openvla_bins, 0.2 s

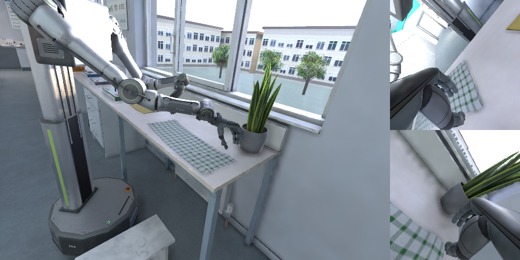R 187 71 976, 26 93 24, 80 -35 49, 49, tips 18 22 148, 25 89 149, 5 89 149, -15 89 145, -33 92 130. L -142 -138 1371, 16 97 17, 70 -24 68, 48, tips 18 -23 148, 25 -89 149, 5 -89 149, -15 -89 144, -33 -91 130. Camera 1380, 9 -91 -41

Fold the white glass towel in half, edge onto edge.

128 128 128 128 128 128 109 128 128 128 128 128 128 128 128 128 128 128 128 128 128 128 128 128 128 128 128 128 110 128 128 128 128 128 128 128 128 128 128 128 128 128 128 128
